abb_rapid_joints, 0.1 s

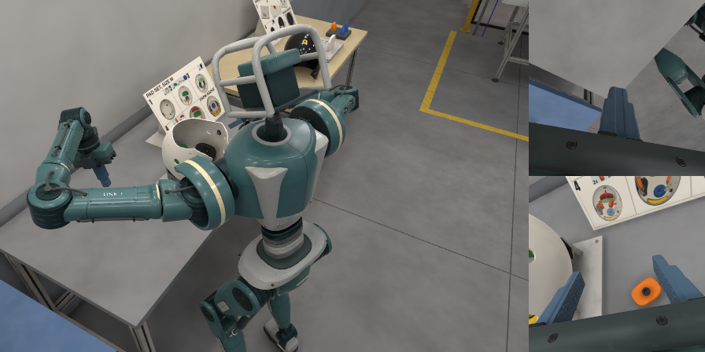R joints 57 70 -77 93 -75 25 -17, 551 -314 169, 61 49 -63, 44 -86 -24, 84. L joints 110 65 -104 103 111 -102 -6, 390 323 320, -25 -6 -97, -68 -70 22, 0. Torso joints 425. Base. Camera -532 583 1151, 52 -52 -68, -68 -73 4
T_ROB_R: MoveAbsJ [56.9,69.8,-77.2,93.2,-74.6,24.9,-17.1], vmax, fine, tool0;
T_ROB_R: g_MoveTo 83.7;
T_ROB_L: MoveAbsJ [109.9,64.8,-103.7,103.0,110.7,-101.7,-6.2], vmax, fine, tool0;
T_ROB_L: g_MoveTo 0.0;
Set_torso [424.7];
Set_base [0.0,0.0,0.0];

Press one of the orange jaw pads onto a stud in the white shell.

T_ROB_R: MoveAbsJ [45.9,66.1,-68.1,85.9,-57.3,25.7,-47.7], vmax, fine, tool0;
Set_base [0.1,-0.1,0.0];
